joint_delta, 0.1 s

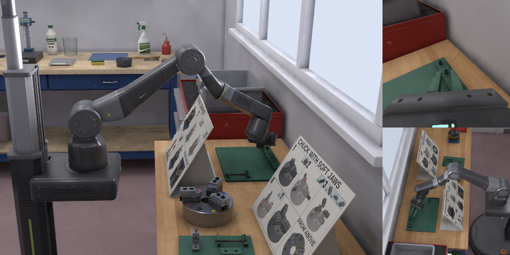R joints -6 67 52 70 50 77, 780 208 71, 36 75 -55, 90 -43 1, 22. Torso joints 525. Base. Camera 332 -1647 805, 6 94 -33, 100 -6 1

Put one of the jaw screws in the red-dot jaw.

R489512483499492510500 B500500500
